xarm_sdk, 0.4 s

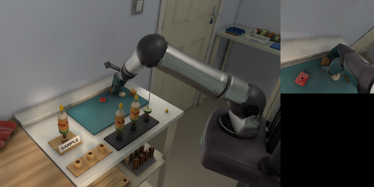R 659 -193 29, 27 15 -95, 50 -87 0, 15, tips 15 25 124, 15 67 126, 6 43 74, -10 40 66, -21 39 59. Camera 158 738 710, 29 -78 -55, -91 -40 9
arm.set_servo_cartesian([659.2, -193.3, 28.9, 180.0, -17.8, 29.9])
arm.set_gripper_position(133)
arm.move_thumb(15.3, 25.0, 124.0)
arm.move_index(15.0, 66.8, 125.5)
arm.move_middle(6.3, 43.4, 73.8)
arm.move_ring(-9.8, 40.4, 65.9)
arm.move_little(-21.3, 39.0, 59.4)

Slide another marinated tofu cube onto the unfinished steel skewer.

arm.set_servo_cartesian([659.2, -193.4, 29.0, 179.9, -17.8, 29.9])
arm.set_gripper_position(0)
arm.move_thumb(16.3, 34.3, 122.3)
arm.move_index(16.9, 55.7, 122.7)
arm.move_middle(6.3, 43.5, 70.8)
arm.move_ring(-9.8, 40.4, 62.9)
arm.move_little(-20.3, 39.0, 56.4)
